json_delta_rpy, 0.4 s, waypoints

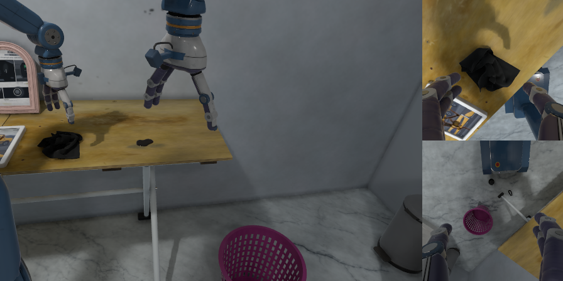R 496 -159 1068, 0 0 -100, 0 100 0, 126, tips 0 -75 146, 12 74 147, -12 74 147. L 544 333 881, 0 -1 -100, -18 -98 1, 100, tips 0 58 147, 12 -58 148, -12 -58 148. Camera 89 -451 1316, 75 40 -53, 52 -85 10

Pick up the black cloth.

{"right": {"position": {"x": -0.1, "y": -0.2, "z": 0.0}, "rotation": {"roll": 0.0, "pitch": -0.1, "yaw": 0.1}}, "left": {"position": {"x": -7.1, "y": 11.6, "z": -48.5}, "rotation": {"roll": 0.6, "pitch": -0.2, "yaw": -1.8}, "grip": 0.87, "thumb": {"thumb_x": 0.0, "thumb_y": 5.4, "thumb_z": -1.4}, "index": {"index_x": 0.0, "index_y": -4.7, "index_z": -0.7}, "middle": {"middle_x": 0.0, "middle_y": -4.7, "middle_z": -0.7}}}
